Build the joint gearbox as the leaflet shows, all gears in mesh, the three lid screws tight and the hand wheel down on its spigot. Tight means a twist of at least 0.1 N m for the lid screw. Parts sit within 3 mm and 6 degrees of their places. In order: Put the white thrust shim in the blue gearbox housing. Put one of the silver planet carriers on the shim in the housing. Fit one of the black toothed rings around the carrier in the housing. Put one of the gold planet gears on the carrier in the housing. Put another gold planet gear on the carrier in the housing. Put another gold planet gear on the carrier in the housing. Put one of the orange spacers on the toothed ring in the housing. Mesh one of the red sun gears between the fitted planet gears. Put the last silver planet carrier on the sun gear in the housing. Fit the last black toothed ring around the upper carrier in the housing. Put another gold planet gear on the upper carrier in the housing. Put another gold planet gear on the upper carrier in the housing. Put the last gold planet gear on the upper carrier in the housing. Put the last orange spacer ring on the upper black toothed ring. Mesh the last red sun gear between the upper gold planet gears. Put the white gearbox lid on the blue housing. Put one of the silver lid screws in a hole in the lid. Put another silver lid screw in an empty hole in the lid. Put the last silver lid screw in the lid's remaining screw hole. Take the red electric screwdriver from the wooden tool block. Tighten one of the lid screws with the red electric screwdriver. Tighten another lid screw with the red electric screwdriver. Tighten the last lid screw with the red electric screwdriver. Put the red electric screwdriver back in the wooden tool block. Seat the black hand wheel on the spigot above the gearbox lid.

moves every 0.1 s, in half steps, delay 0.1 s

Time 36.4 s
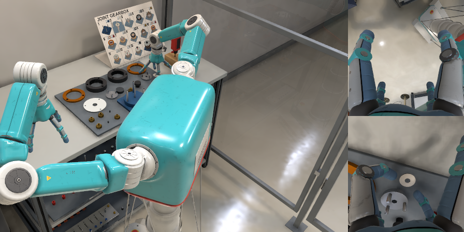C540 R495773667500600500527500404042t500472611i596500608m500527611r407500611e542681626 L415690446500600500533500594126t500573623i573500623m500427623r427500623e418671382

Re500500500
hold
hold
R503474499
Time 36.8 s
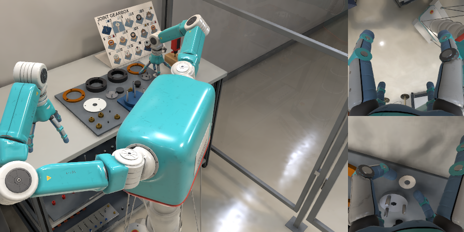C540 R494773667499600500527500404042t500472611i596500608m500527611r407500611e542681626 L415690446500600500533500594126t500573623i573500623m500427623r427500623e418671382

R501446498500498500500
R501448498500488500500
R500472500500474500500
R500488500500466500500
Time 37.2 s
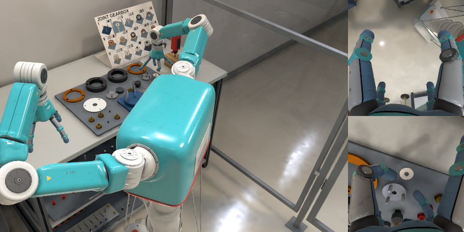C540 R494764667499600500537500407042t500472611i596500608m500527611r407500611e546680625 L415690446500600500533500594126t500573623i573500623m500427623r427500623e418671382

R503494499500464500500
R504494497500464500500
R502494496500464500500
R501496498500466500500
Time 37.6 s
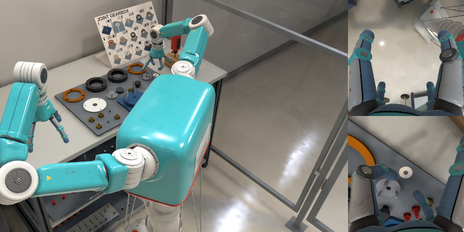C540 R495763666499600500561500421042t500472611i596500608m500527611r407500611e546680625 L415690446500600500533500594126t500573623i573500623m500427623r427500623e418671382

R502496496500466500500
R502498496500464500500
R502500496500464500500
R501500498500466500500
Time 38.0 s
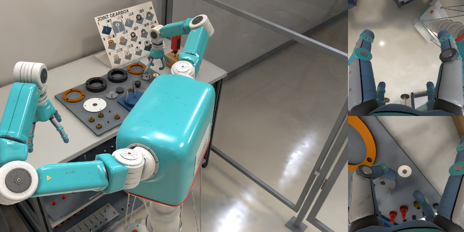C540 R495764666500600500580500440042t500472611i596500608m500527611r407500611e547680625 L415690446500600500533500594126t500573623i573500623m500427623r427500623e418671382

R501500498500466500500
R501506498500468500500
R500512500500470500500
R500524500500480500500
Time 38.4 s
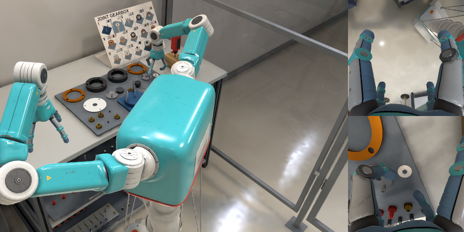C540 R495766666500600500592500462042t500472611i596500608m500527611r407500611e546680625 L415690446500600500533500594126t500573623i573500623m500427623r427500623e418671382

R502538501
R502530501
hold
hold
